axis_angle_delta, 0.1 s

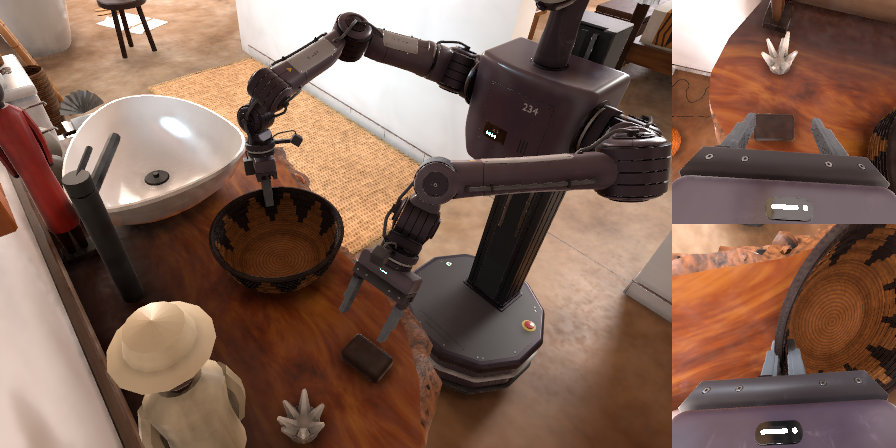R 634 -305 888, 10 24 -97, 35 90 25, 9. L 696 127 922, 57 8 -81, 14 -99 0, 80. Camera 1031 456 1598, -46 -57 -68, -78 62 1

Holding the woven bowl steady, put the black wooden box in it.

right position: 0.0 0.0 -0.2; rotation: -0.91 0.41 -0.10 1.3; gripper: 0.7
left position: 0.1 0.5 -1.4; rotation: 0.05 0.06 1.00 1.0; gripper: 11.0
